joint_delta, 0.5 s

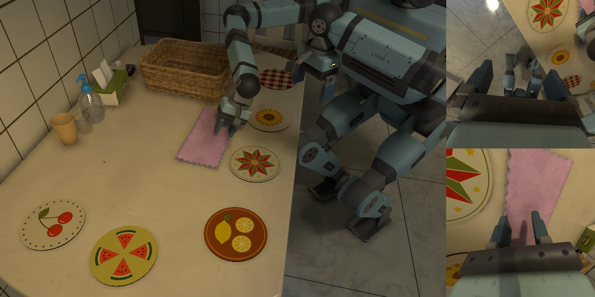R joints 87 22 -95 87 -118 80 4, 705 -93 67, 42 -12 -90, 81 -40 43, 40. L joints 105 30 -84 94 105 -103 67, 581 129 311, 0 0 -100, 0 -100 0, 94. Torso joints 134. Camera 1179 656 797, -39 -62 -68, -85 53 0

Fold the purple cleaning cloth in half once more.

R502477514400599465211500
